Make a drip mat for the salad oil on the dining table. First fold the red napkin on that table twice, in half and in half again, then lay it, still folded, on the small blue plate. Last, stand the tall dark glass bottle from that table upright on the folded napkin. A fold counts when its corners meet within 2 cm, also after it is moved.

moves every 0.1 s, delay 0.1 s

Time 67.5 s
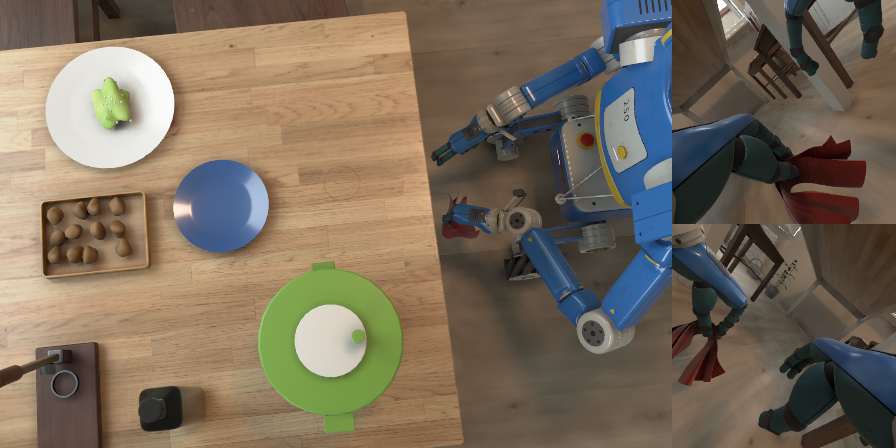C578 R575985402477597488414474456062t515508624i521585625m504586625e676953463 L578998362475597505595526483000t515462626i522447626m503448627e652933285

hold
hold
hold
hold
hold
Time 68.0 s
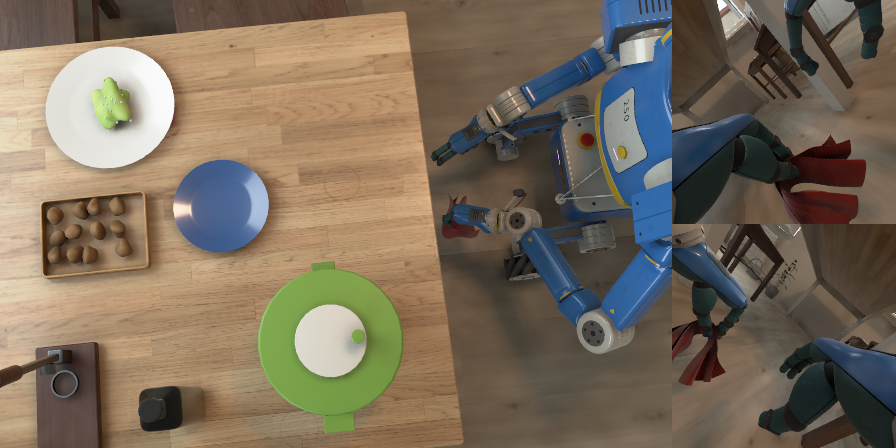C578 R575985402477597488414474456062t515508624i521585625m504586625e676953463 L578998362475597505595526483000t515462626i522447626m503448627e652933285

hold
hold
hold
hold
R500497500 L500497500e497497499
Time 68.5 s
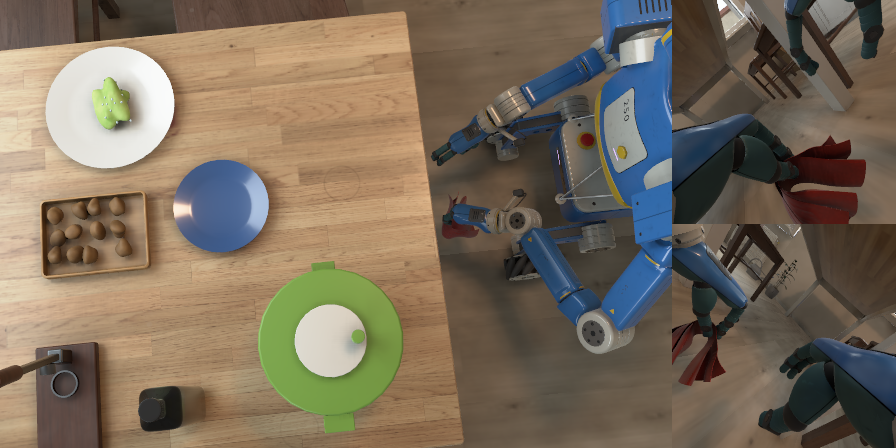C578 R575985402477597488414474456062t515508624i521585625m504586625e676953463 L578998362475597505595526483000t515462626i522447626m503448627e652933285

R500494500e500496500 L500494500e497494499
R500490500e500491500 L500490500e499490500
R501486500e500487500 L500486500e500487500
R501484500e500484500 L500483500e500484500
R500481500e500482500 L500480500e500482500
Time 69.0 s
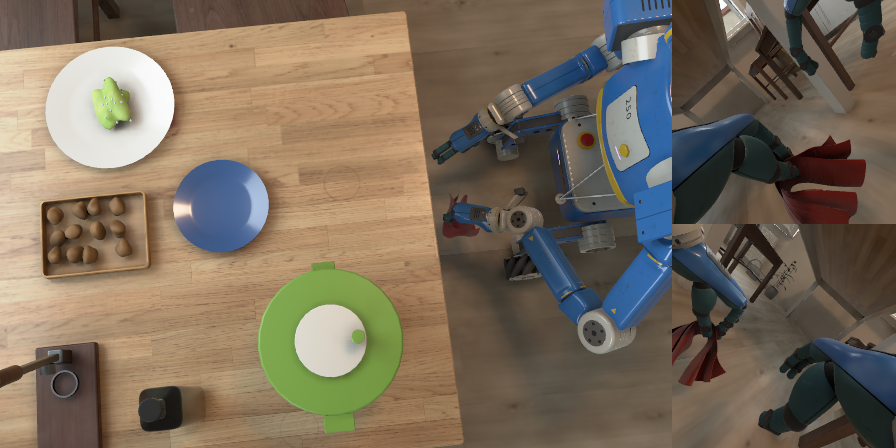C578 R575981402477597488414474456062t515508624i521585625m504586625e676950463 L578994362475597505595526483000t515462626i522447626m503448627e652929285

R500478500e499480500 L500477500e500479500
R500475500e499479500 L501475500e500478499
R501472501e499479500 L501472500e499477499
R500474501e500479500 L500475500e499478499
R500476500e499479499 L500477500e499479500
